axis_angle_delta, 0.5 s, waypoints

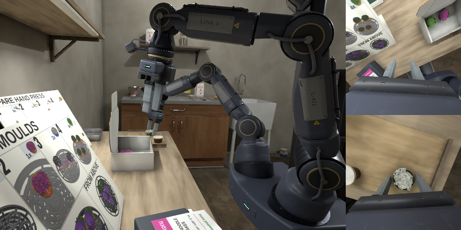R 490 -543 27, 24 11 -97, 41 -91 0, 67. L 503 110 263, 15 -8 -99, -50 -87 0, 40. Base. Camera 515 718 346, -11 -98 -17, -99 11 3

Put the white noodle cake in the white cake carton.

right position: 0.0 0.0 0.1; rotation: 0.70 0.71 0.00 0.1; gripper: 6.2
left position: 0.0 0.0 0.0
